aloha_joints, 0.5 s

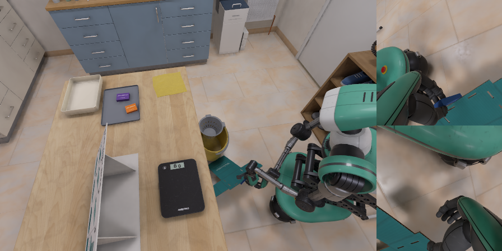R joints 53 -5 -91 60 15 -58 -71, 385 118 236, 68 -14 -72, -62 40 -67, 50, tips 15 14 124, 21 79 126, 4 79 126, -12 80 122, -27 82 110. L joints 27 8 -13 95 8 -105 160, 459 191 328, 27 -28 -92, 80 -47 38, 10, tips 15 -33 124, 21 -58 126, 4 -57 126, -12 -50 122, -27 -52 109. Torso joints 6. Base. Camera 634 725 1657, 26 -49 -83, -90 -44 -2
[0.472, 0.148, -0.229, 1.662, 0.135, -1.841, 2.797, 0.10, 0.015, -0.033, 0.124, 0.021, -0.058, 0.126, 0.004, -0.057, 0.126, -0.012, -0.050, 0.122, -0.027, -0.052, 0.109, 0.928, -0.081, -1.583, 1.051, 0.255, -1.008, -1.244, 0.53, 0.015, 0.014, 0.124, 0.021, 0.079, 0.126, 0.004, 0.079, 0.126, -0.012, 0.080, 0.122, -0.027, 0.082, 0.110, 0.006, 0.000, 0.000, 0.000]

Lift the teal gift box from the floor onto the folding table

[0.471, 0.148, -0.228, 1.662, 0.136, -1.838, 2.796, 0.00, 0.016, -0.043, 0.122, 0.021, -0.051, 0.124, 0.004, -0.054, 0.125, -0.013, -0.049, 0.122, -0.027, -0.052, 0.109, 0.946, -0.088, -1.567, 0.996, 0.286, -0.965, -1.286, 0.53, 0.015, 0.014, 0.124, 0.021, 0.079, 0.126, 0.004, 0.079, 0.126, -0.012, 0.080, 0.122, -0.027, 0.081, 0.109, 0.006, 0.000, 0.000, 0.000]
